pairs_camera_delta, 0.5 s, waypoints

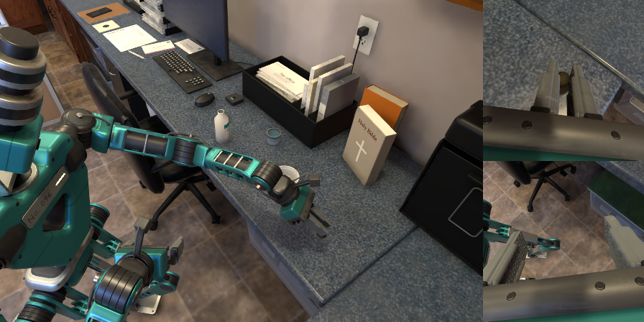R -193 191 740, 5 -10 99, 100 -1 -5, 94. L 214 173 841, 72 66 21, -41 66 -63, 15. Camera 837, -1 -69 -72

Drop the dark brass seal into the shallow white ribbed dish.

R: position x=+0 y=+0 z=+0 rotation rx=-0.1 ry=+0.0 rz=+0.0 | L: position x=-52 y=-137 z=+132 rotation rx=+1.4 ry=-12.8 rz=-6.0 grip=-14
